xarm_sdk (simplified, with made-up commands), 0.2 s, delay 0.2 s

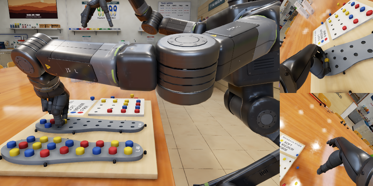R 582 -117 322, 0 0 -100, 100 0 0, 96, tips 15 -12 123, 21 106 124, 4 106 125, -13 107 122, -28 104 102. L 594 253 17, 0 0 -100, -22 98 0, 5, tips 18 -33 106, 18 -60 107, 6 -46 62, -10 -43 56, -22 -42 51. Camera 346 770 230, 6 -97 -22, -100 -6 1
right.set_servo_cartesian([582.5, -117.5, 322.3, -179.8, 0.1, 90.0])
right.set_gripper_position(850)
right.move_thumb(14.9, -11.9, 123.1)
right.move_index(21.1, 105.6, 124.2)
right.move_middle(3.9, 106.2, 125.3)
right.move_ring(-12.6, 106.7, 121.6)
right.move_little(-28.2, 104.3, 102.2)
left.set_servo_cartesian([593.9, 253.2, 17.1, 180.0, 0.1, -167.3])
left.set_gripper_position(44)
left.move_thumb(18.0, -32.7, 105.6)
left.move_index(18.4, -59.8, 107.1)
left.move_middle(6.4, -45.5, 62.3)
left.move_ring(-10.3, -42.6, 55.6)
left.move_little(-21.8, -41.8, 51.2)

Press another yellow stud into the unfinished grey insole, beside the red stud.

right.set_servo_cartesian([582.9, -117.4, 322.6, -179.9, 0.1, 90.0])
left.set_servo_cartesian([594.2, 252.2, 20.5, 179.8, 0.0, -167.3])
left.set_gripper_position(96)
left.move_thumb(18.1, -28.1, 106.2)
left.move_index(19.2, -63.6, 107.2)
left.move_middle(6.5, -45.5, 62.2)
left.move_ring(-10.5, -42.5, 55.7)
left.move_little(-21.3, -41.6, 51.5)
